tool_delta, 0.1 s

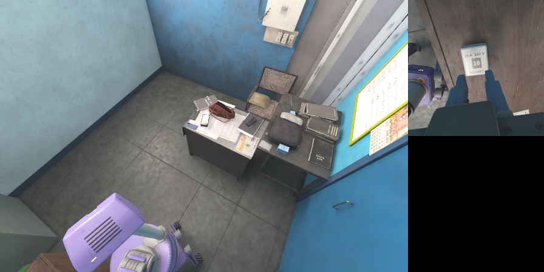R -356 1463 -677, 0 100 0, -51 -1 -86, 28. Base. Camera 1566, -1 83 55, 100 2 0

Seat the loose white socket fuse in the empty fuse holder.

R500499505500500501540 B500500500
